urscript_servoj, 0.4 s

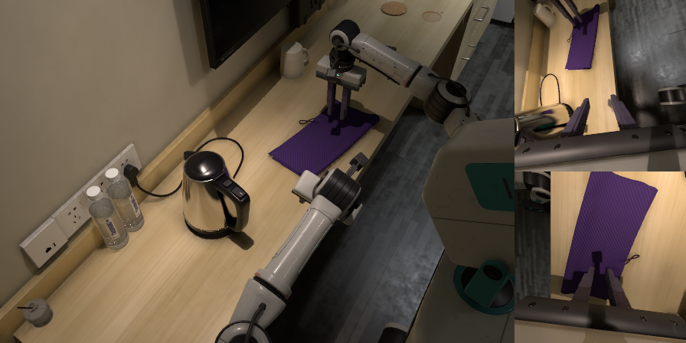R joints 101 47 -86 43 -94 103 -93, 561 -498 804, 0 0 -100, 100 -3 0, 29. L joints 104 13 -75 104 -94 81 5, 426 -105 890, 34 -41 -85, -94 -8 -34, 51. Torso joints 127. Camera 151 481 1739, 39 -53 -75, -84 -54 -5
servoj([1.7574, 0.8244, -1.5001, 0.7490, -1.6382, 1.8032, -1.6166]) # right
rq_move(197) # right
servoj([1.8219, 0.2214, -1.3094, 1.8153, -1.6435, 1.4077, 0.0795]) # left
rq_move(154) # left
set_torso([0.127])

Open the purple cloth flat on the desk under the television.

servoj([1.7116, 0.7327, -1.4891, 0.7728, -1.6272, 1.7692, -1.3004]) # right
